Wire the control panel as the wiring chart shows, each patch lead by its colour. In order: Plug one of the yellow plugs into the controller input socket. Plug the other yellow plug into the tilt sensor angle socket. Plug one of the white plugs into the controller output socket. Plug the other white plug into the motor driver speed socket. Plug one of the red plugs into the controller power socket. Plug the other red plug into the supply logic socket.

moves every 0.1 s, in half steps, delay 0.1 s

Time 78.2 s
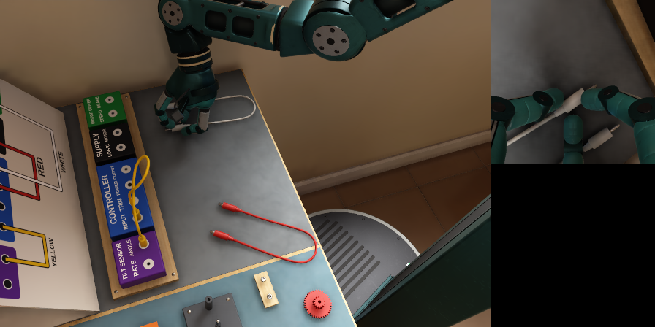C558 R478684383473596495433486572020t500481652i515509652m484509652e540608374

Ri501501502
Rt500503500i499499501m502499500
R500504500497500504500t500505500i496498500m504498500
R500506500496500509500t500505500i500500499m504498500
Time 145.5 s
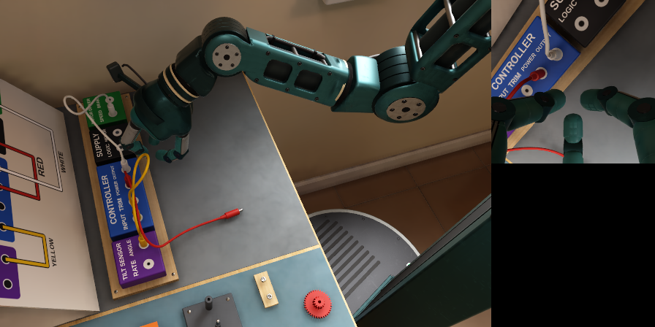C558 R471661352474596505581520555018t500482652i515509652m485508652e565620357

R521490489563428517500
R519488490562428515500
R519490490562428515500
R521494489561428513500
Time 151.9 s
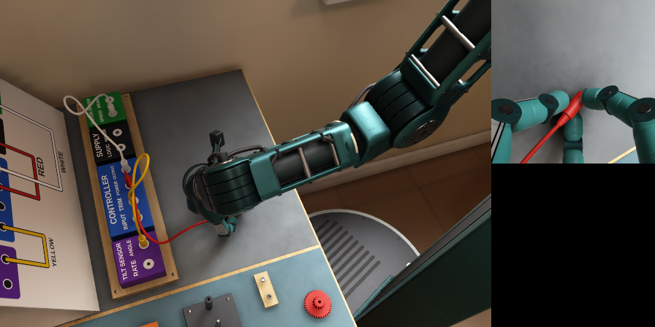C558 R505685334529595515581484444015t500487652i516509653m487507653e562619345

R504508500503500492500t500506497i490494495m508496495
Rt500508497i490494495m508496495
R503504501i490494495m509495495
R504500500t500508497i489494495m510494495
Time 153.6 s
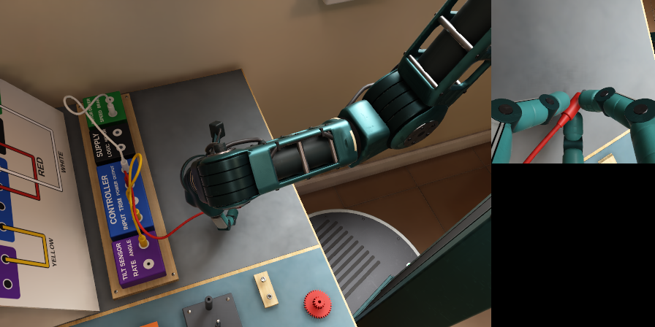C558 R505677334528595514579485441010t500487652i513507652m489506651e562619344

R476446519484536556500
R463444529483542561500t500515492i483489489m515490491
R450450538483544563500t500516491i481488487m517489489
R433464544484544560500t500518490i479486485m520488487
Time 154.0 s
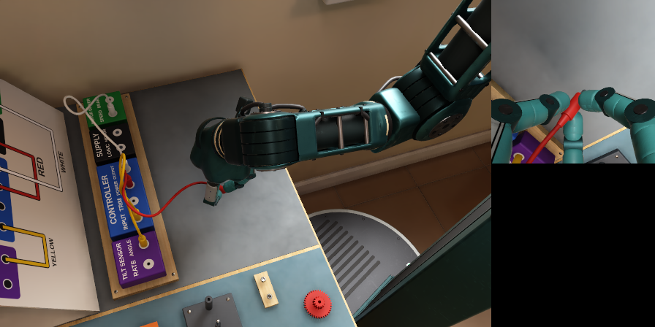C558 R497667339489599500562507422010t500488652i513507652m489506651e573622350

R421478551487540557500i479486485
R409490555492534549500i479486485m519488487
R404498558499528541500i479486485m519488487
R401502557504522534500i479486485m519488487
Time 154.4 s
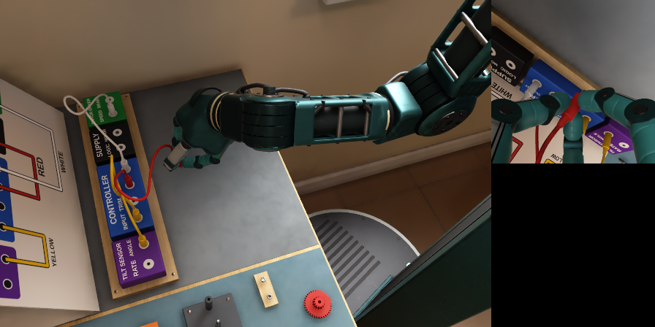C558 R479662350452588500533518407009t500488651i512507652m490506651e576622353

R403508556510516527500i480486485m519488487
R410518548511510517500i480486485m519488487
R421528539511504508500m521488486
R448536525510500502500
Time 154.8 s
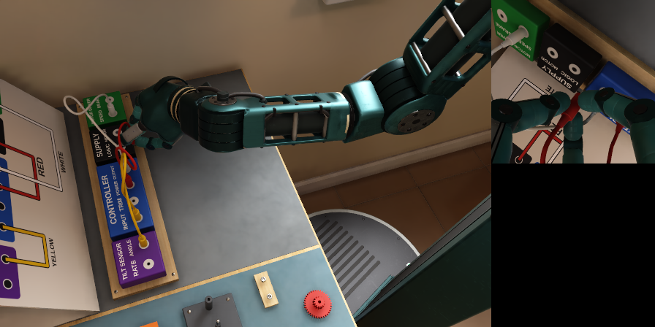C558 R459664361439578510520527406009t500488651i512507652m490506651e564620351

R473536512507498496500
R490524503
Rt500512493i484491490m515491491
Rt500512494i485491491
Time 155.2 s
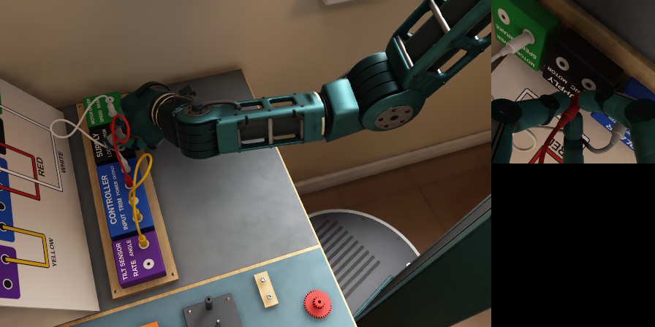C558 R453670363439579512521531407009t500488651i512507652m490506651e556618351

hold
hold
hold
R500502500
R498506501
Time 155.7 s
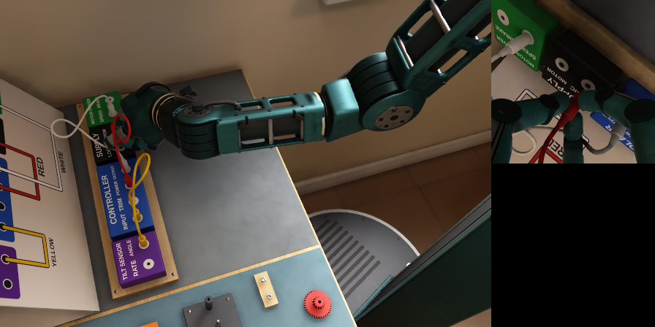C558 R453670363440579512521531407010t500487652i513507652m490506651e556618351

R497508499
R497506499
hold
hold
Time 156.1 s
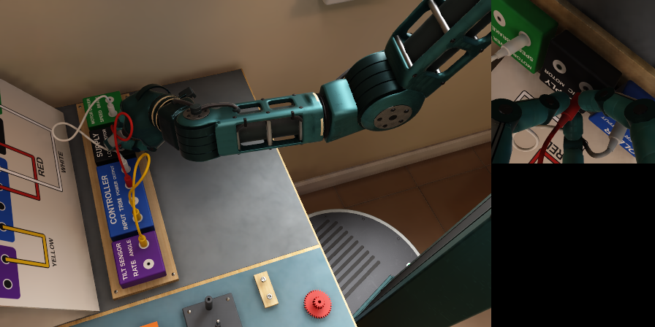C558 R453671363440579512521531407010t500487652i513507652m490506651e555617350

hold
R500502500
R500504500
hold
R498502501
R498506501
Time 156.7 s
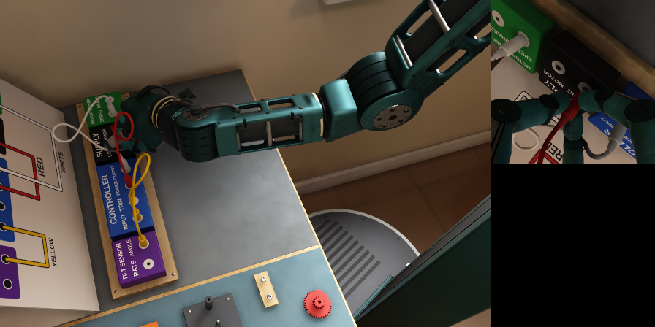C558 R453672363440579512521531407010t500487652i513507652m490506651e555617350

R500508500
R500508500
R500510500t500514493i483490489m517490490
Rt500516491i480489487m519489487
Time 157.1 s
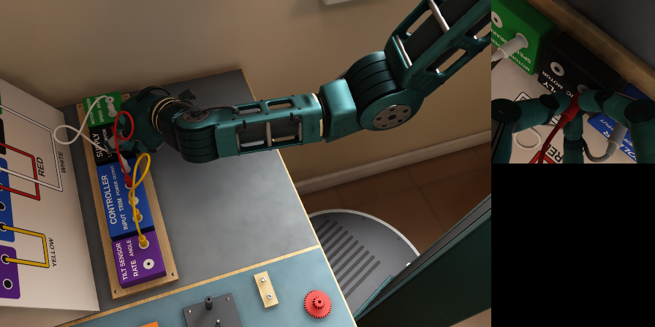C558 R453673363439579512521531407009t500487652i512507652m490506651e555617350

Rt500518490i478488485m521488485
hold
Rm521488486
Rt500515492i481489488m518490489
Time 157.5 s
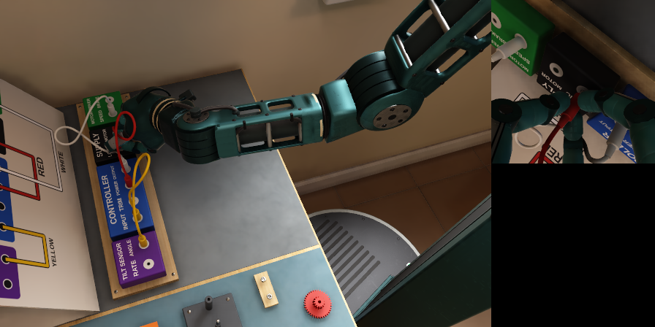C558 R453673363439578512521531407009t500488651i512507652m490506650e555617350

R498506501499500489500t500512494i486492491m514492492
R496504502495500478500t500509496i489494494m510494495
R496504502493500470500t500507497i492495495m508495496
R498504501494500467500t500506498i494496497m506496497
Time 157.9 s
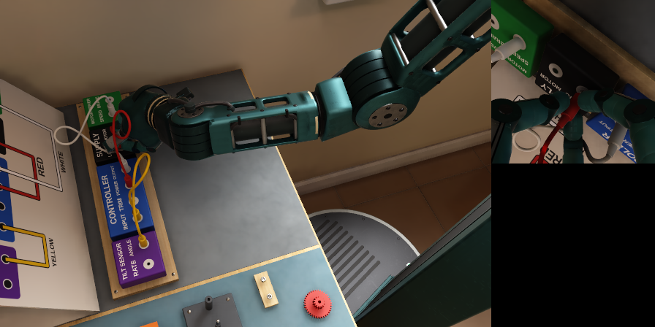C558 R452673363445583511523528407009t500487652i512507652m489506651e552616350

R500502500495500469500t500505498i495497497m505497498
R500502500494500472500t500504498i496498498m504498498
R503504501495500482500t500504498i498499499
R503504501m503498499
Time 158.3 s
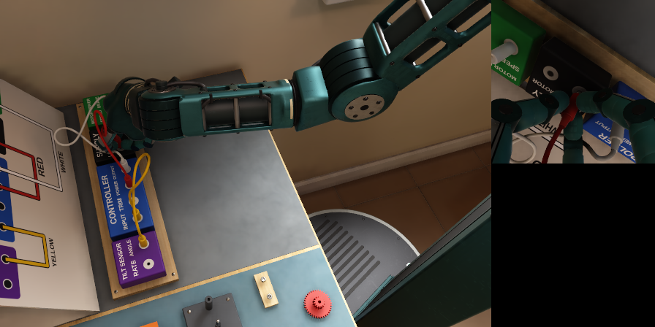C558 R452673363463593508528519406009t500487652i511506651m489506651e543612350

Rt500503499
Ri499500500
hold
Rm503498499
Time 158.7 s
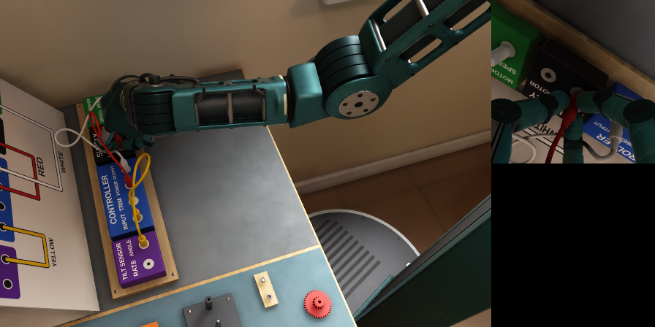C558 R453673363466594507529517406010t500487652i511506651m489507652e542611350

R500504500499500498500t500509496i492495496m510494495
R500506500498500496500t500517491i483490488m520489487
R498508501t500523486i476486481m527485479
R499514503498500496500
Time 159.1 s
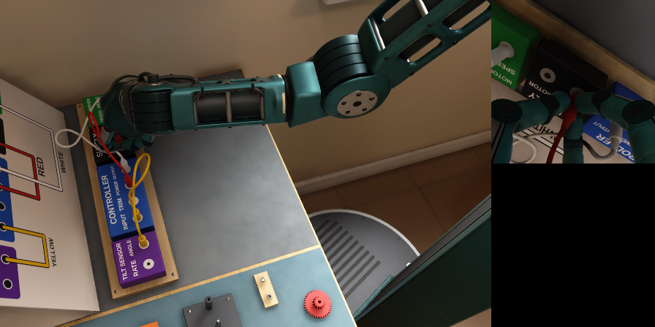C558 R453673363467594506529516406007t500488652i509505650m490506651e542611350

R500518500i477487483m526485480
R500522500
R498526501
R498528501
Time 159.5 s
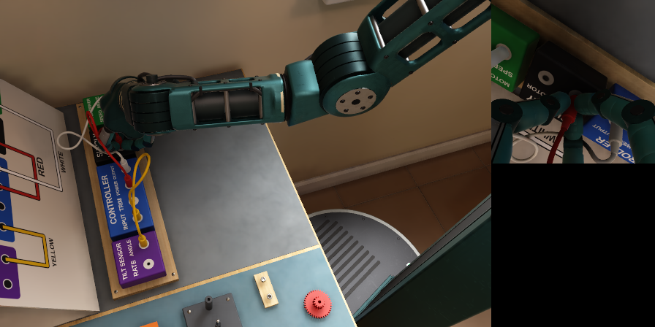C558 R453674363467594506529516406006t500488651i509505649m490506651e540610351

R498526501
hold
hold
R500514500t500520489i480488486m523487484
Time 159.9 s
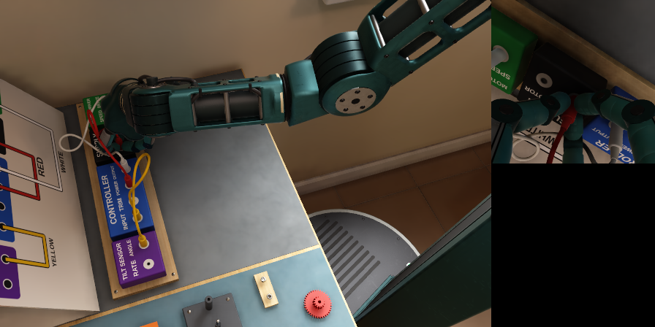C558 R453675363467594506529516406006t500488651i509505649m490506651e540610351

R500508500t500515492i486492491m517490489
R500502500t500511495i490494495m513492493
R502498499t500509496i493496496m510494495
R502498499t500507497i495497498m508495496
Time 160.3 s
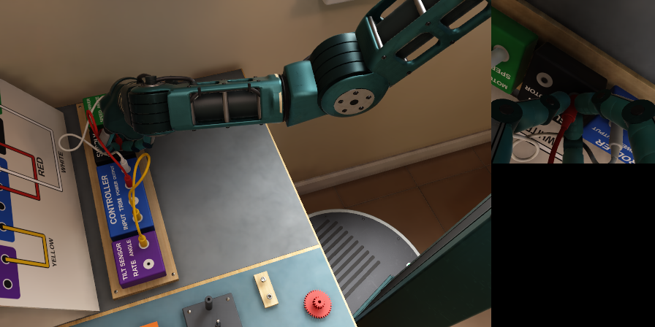C558 R453675363468595506529515406007t500488652i509505650m490506651e540610351

Rt500506497i496498498m507496496
Rt500504499i499500500m503498499
Rt500503499
Ri499500500
R500502500t500502499i501501500m501499499
Rt500498499i504502501m498501500
Rt500495499i505503501m495503500
R502500499t500495500i505503501
